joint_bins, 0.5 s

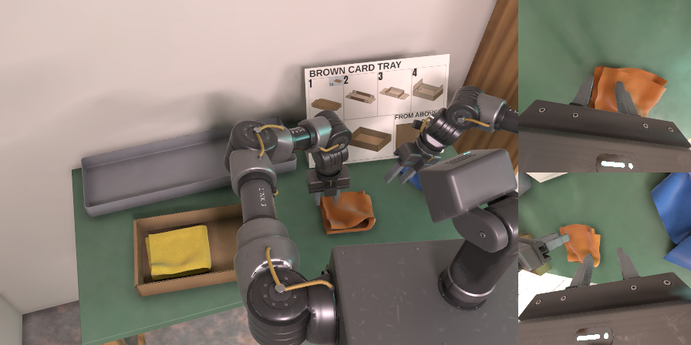R joints 83 26 -95 83 -61 11 -43, 565 -104 95, -6 43 -90, 19 -88 -43, 43. L joints 84 9 -107 77 -68 -1 -18, 554 84 28, 1 -5 -100, 6 -100 5, 39. Torso joints 805. Base. Camera -242 295 1203, 61 -2 -79, -6 -100 -2

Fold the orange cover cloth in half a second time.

128 128 128 128 128 128 128 100 125 128 121 124 136 128 129 93 128 128 128 128
